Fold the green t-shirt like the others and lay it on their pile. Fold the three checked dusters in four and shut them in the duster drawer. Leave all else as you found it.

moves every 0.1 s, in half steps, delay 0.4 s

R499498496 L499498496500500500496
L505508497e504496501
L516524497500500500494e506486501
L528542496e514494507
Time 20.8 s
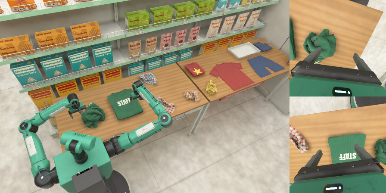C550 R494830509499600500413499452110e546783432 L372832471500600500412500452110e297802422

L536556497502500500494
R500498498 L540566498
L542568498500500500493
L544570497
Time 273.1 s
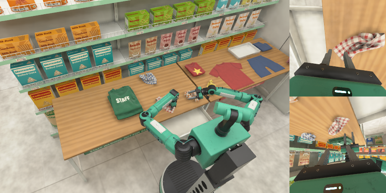C550 R615831533417555510496512401057e748802497 L576865520500600503473497596040e512807449

R498482498 L506504499
R497494496498500502500
hold
R499498496
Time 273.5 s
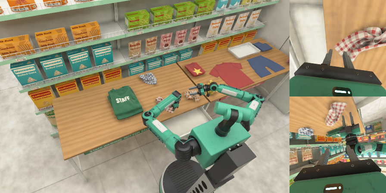C550 R615820536410543506494501400059e750800496 L581870521499600503473497596036e517809451

hold
L500498498
hold
hold
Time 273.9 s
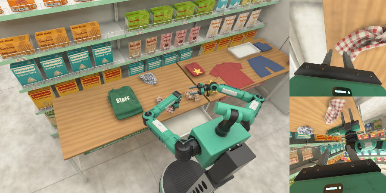C550 R615819536409541506493500400060e750800496 L582871521499600503473497596036e518810452

hold
hold
R495498495 L497498496
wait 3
L500522498
L502548498
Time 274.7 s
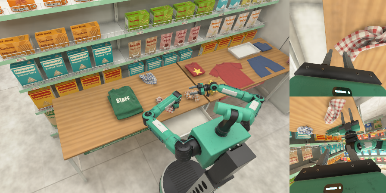C550 R614819536409541506494500400060e750800496 L582871521499600503473497596036e518810452

L501560496
L502554498502500500500
L500534498
hold
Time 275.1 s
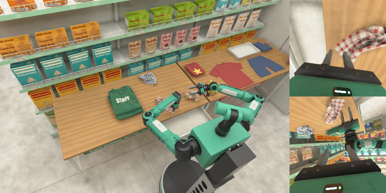C550 R614819536409541506493500400060e750800496 L582874521499600503473497596036e518811451

R499498496
L499498496
hold
L502498498
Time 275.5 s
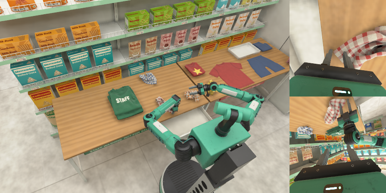C550 R614819536409541506493500400060e750801496 L582884521499600503473497596036e520816450

hold
L502500498
L500502498
L499502496
L500502498500500500494
L498502500
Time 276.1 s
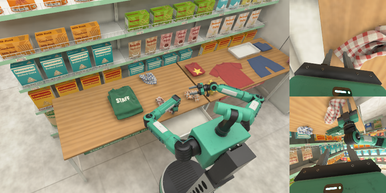C550 R614819536409541506493500400060e750801496 L582884521499600503473497596036e520816450

L498500502500500500488
L497498505
L497498505500500500490
L497500505500500500490
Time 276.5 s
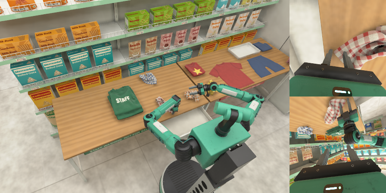C550 R614819536409541506493500400060e750801496 L582884521499600503473497596034e521816450

L497502505500500500497
L497504505
L497504505500500500495
L497504505
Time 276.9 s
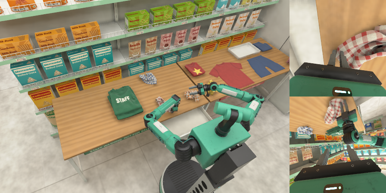C550 R614819536409541506493500400060e750801496 L582885522499600503473497596012e521816451

L497504505
L496502503
hold
hold
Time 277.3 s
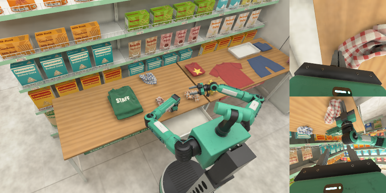C550 R614819536409541506493500400060e750801496 L582885524499600503473497596002e522816451

hold
hold
L492484502
L487462505
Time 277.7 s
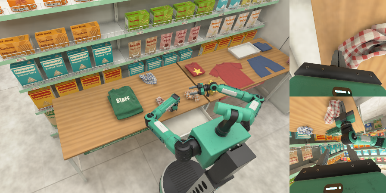C550 R614819536409541506493500400060e750801496 L581885525499600503473497596002e523816452

L480438510
L476422515
L475416515
L474416511502500500500
L473414509504500497500
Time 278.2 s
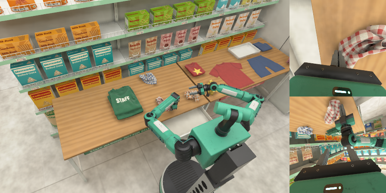C550 R614819536409541506493500400060e750801496 L580881526499600503473497596002e522814452

L473414509504500497500
L475414507505500497500
L479416508507500495500
L481418508507500495500
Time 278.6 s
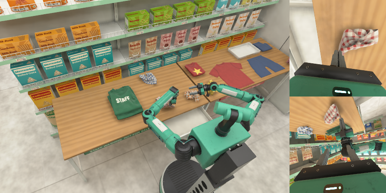C550 R614819536409541506493500400060e750801496 L575864529499600503473497596002e518806453

L482416510507502495500
L479412508507502495500
L477412509507500495500
L477412507507500495500
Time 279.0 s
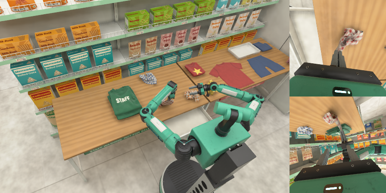C550 R614819536409541506494500400060e750801496 L569844532503600508473493596002e513798452

L476414505507502496500
L476416505507502496500
L478414504507500495500
L480414504507500495500
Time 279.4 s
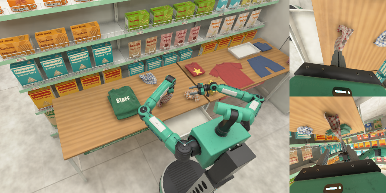C550 R614819536409541506493500400060e750801496 L565826534507599513474489596002e509789451

L482414504507502495500
L480412502509502494500
L480414500507500495500
L482420500507500496500
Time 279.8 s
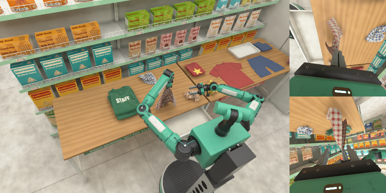C550 R614819536409541506493500400060e750801496 L560807536510598518474485595002e507781450

L485432499505500497500
L489448496504500497500
L493464495504500497500
L495482497
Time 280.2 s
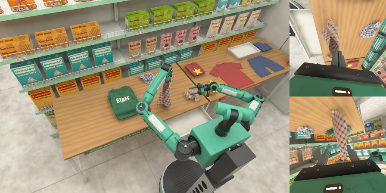C550 R614819536409541506493500400060e750800496 L556789537514596523474481595002e505773449

hold
hold
hold
hold
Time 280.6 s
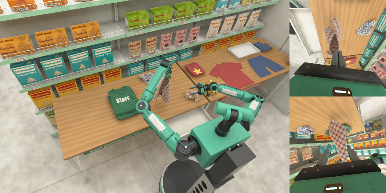C550 R614819536409541506493500400060e750800496 L555780537516595526474479594002e505768448

hold
hold
hold
hold
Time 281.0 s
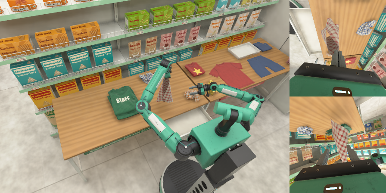C550 R614819536409541506493500400060e750800496 L554779537516595526474479594002e505767448

hold
hold
hold
hold
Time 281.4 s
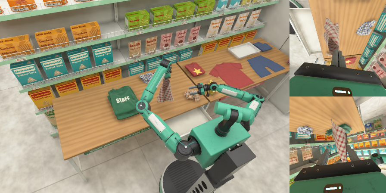C550 R614819536409541506493500400060e750800496 L554779537516595526474479594002e505767448

hold
hold
hold
hold
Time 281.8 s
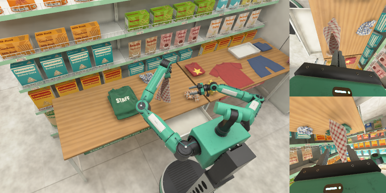C550 R614819536409541506493500400060e750800496 L554779537516595526474479594002e505767448

hold
hold
hold
hold
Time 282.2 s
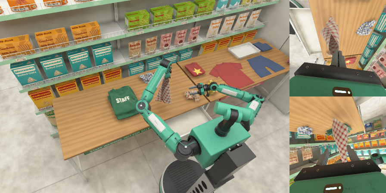C550 R614819536409541506493500400060e750800496 L554779537516595526474479594002e505767448

hold
hold
hold
hold
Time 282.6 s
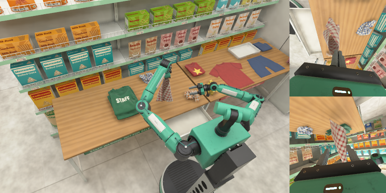C550 R614819536409541506493500400060e750800496 L554779537516595526474479594002e505767448

hold
hold
hold
hold
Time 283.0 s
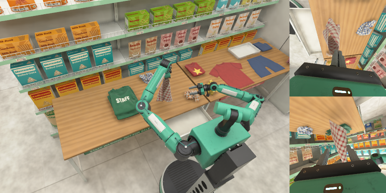C550 R614819536409541506493500400060e750800496 L554779537516595526474479594002e505767448

hold
hold
hold
hold
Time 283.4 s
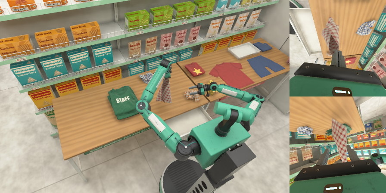C550 R614819536409541506493500400060e750800496 L554779537516595526474479594002e505767448

hold
hold
hold
hold
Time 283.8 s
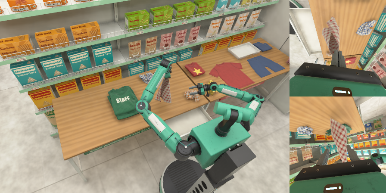C550 R614819536409541506493500400060e750800496 L554779537516595526474479594002e505767448

hold
hold
hold
hold
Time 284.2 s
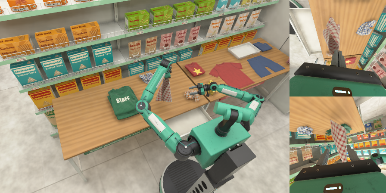C550 R614819536409541506493500400060e750800496 L554779537516595526474479594002e505767448

hold
hold
hold
hold
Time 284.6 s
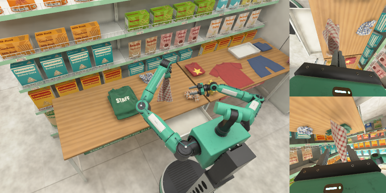C550 R614819536409541506493500400060e750800496 L554779537516595526474479594002e505767448

hold
hold
hold
hold
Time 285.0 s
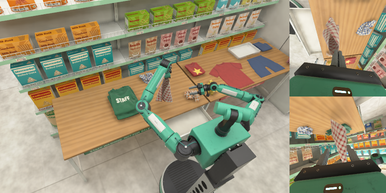C550 R614819536409541506493500400060e750800496 L554779537516595526474479594002e505767448

hold
hold
hold
hold
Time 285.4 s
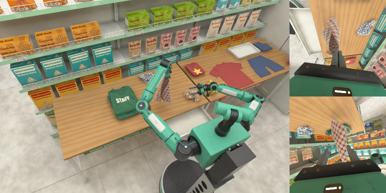C550 R614819536409541506493500400060e750800496 L554779537516595526474479594002e505767448

hold
hold
hold
hold
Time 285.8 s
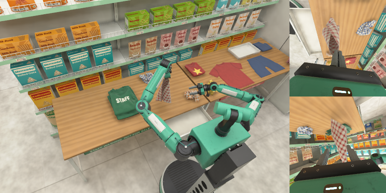C550 R614819536409541506493500400060e750800496 L554779537516595526474479594002e505767448

hold
hold
hold
hold
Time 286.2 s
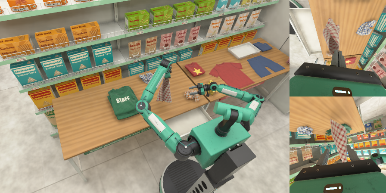C550 R614819536409541506493500400060e750800496 L554779537516595526474479594002e505767448

hold
hold
hold
hold
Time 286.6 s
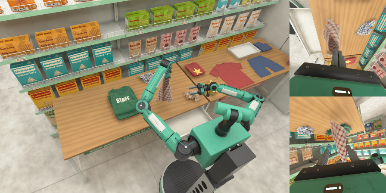C550 R614819536409541506493500400060e750800496 L554779537516595526474479594002e505767448

hold
hold
hold
hold
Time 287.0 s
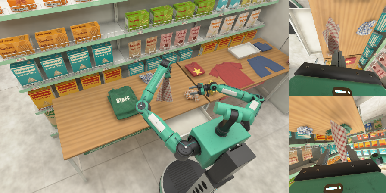C550 R614819536409541506493500400060e750800496 L554779537516595526474479594002e505767448

hold
hold
hold
hold
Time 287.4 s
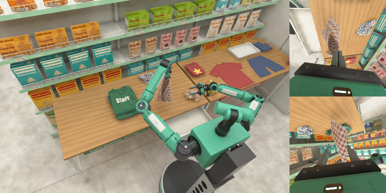C550 R614819536409541506493500400060e750800496 L554779537516595526474479594002e505767448

hold
hold
hold
hold
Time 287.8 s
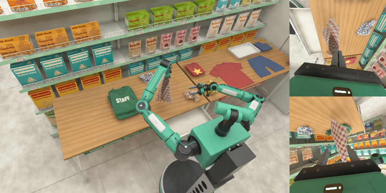C550 R614819536409541506493500400060e750800496 L554779537516595526474479594002e505767448

hold
hold
hold
hold
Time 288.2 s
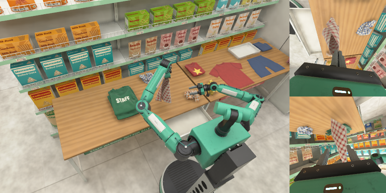C550 R614819536409541506493500400060e750800496 L554779537516595526474479594002e505767448

hold
hold
hold
hold
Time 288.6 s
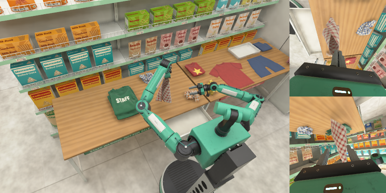C550 R614819536409541506493500400060e750800496 L554779537516595526474479594002e505767448

hold
hold
hold
hold
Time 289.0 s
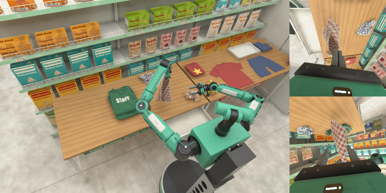C550 R614819536409541506493500400060e750800496 L554779537516595526474479594002e505767448

hold
hold
hold
R493506487502508502503
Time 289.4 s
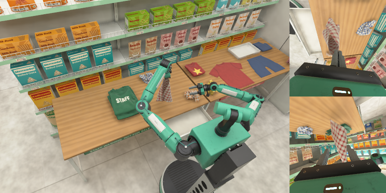C550 R614819536409541506493500400060e750800496 L554779537516595526474479594002e505767448

R487514474503514505493
R481516467504518509500
R477518466504520509500e495530495
R474520464504520511495e486562491
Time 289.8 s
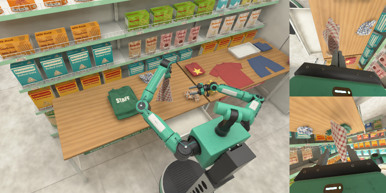C550 R614819536409541507493500400060e750800496 L554779537516595526474479594002e505767448

R471522465504522511500e476594482
R467522468504526511496e464616473
R461520469505528513500e445638460
R454522466505530515495e425656444
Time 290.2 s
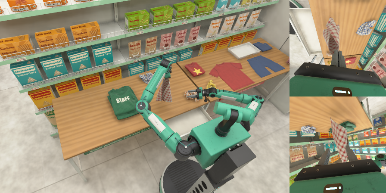C550 R610824530409535520479502402048e750803495 L554779537516595526474479594002e505767448

R447524468507532515500
R443526469507534515497
R437528470509534515500
R429528473511532512496
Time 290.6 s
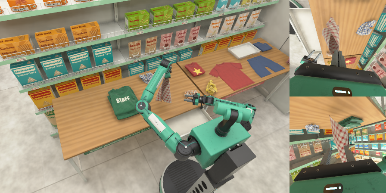C550 R602829523411526537462501408039e743826489 L554779537516595526474479594002e505767448

R422526475512532510500
R414526476510532510500e349576379
R413524481510528508500
R420522485509524506496
